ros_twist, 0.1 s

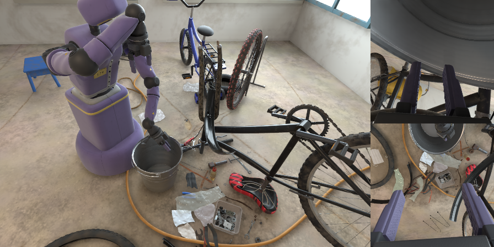R 377 19 780, 0 0 -100, 0 100 0, 68. L 433 89 283, 56 19 -80, -65 70 -29, 26. Camera 941 -456 1158, -43 59 -68, 79 61 3

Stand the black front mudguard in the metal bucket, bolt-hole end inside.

right_twist: {linear: {x: 0.000, y: 0.005, z: 0.000}, angular: {x: 0.00, y: 0.00, z: 0.00}}
right_gripper: {position: 0.068}
left_twist: {linear: {x: 0.044, y: 0.050, z: 0.029}, angular: {x: 0.36, y: 0.01, z: -0.45}}
left_gripper: {position: 0.025}
